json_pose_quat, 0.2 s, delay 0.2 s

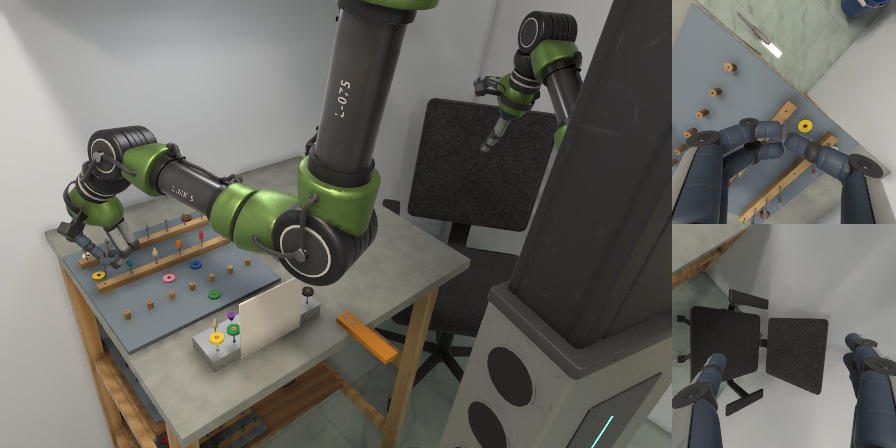R 430 -310 260, 73 -20 -65, 61 -23 76, 126, tips 0 -75 146, 12 74 147, -12 74 147. L 437 485 69, 1 1 -100, 64 76 1, 0, tips 0 9 130, 12 -10 131, -12 -7 130. Base. Camera -324 471 629, 72 -42 -55, -45 -89 9
{"right": {"position": [0.430, -0.310, 0.260], "rotation": [0.323, 0.738, 0.530, 0.265], "gripper": 0.126, "thumb": [0.000, -0.075, 0.146], "index": [0.012, 0.074, 0.147], "middle": [-0.012, 0.074, 0.147]}, "left": {"position": [0.437, 0.485, 0.069], "rotation": [0.002, 0.343, 0.939, 0.006], "gripper": 0.000, "thumb": [0.000, 0.009, 0.130], "index": [0.012, -0.010, 0.131], "middle": [-0.012, -0.007, 0.130]}, "base": [0.000, 0.000, 0.000]}

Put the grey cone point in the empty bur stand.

{"left": {"position": [0.436, 0.390, 0.093], "rotation": [0.003, 0.444, 0.896, 0.004], "thumb": [0.000, 0.007, 0.129], "index": [0.012, -0.007, 0.130], "middle": [-0.012, -0.008, 0.130]}}
